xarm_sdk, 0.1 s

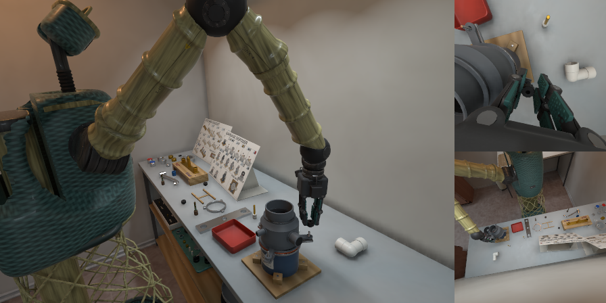R 555 -600 176, -3 3 -100, 78 -62 -4, 24. Base. Camera -88 -1032 667, 57 75 -32, 78 -62 -7
arm.set_servo_cartesian([554.8, -600.2, 176.1, -177.5, -0.1, 51.3])
arm.set_gripper_position(183)
base.move(0.0, 0.0, 0.0)

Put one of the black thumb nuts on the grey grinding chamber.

arm.set_servo_cartesian([549.2, -603.5, 168.2, -177.5, -0.1, 51.3])
arm.set_gripper_position(94)
base.move(-0.1, 0.0, 0.0)
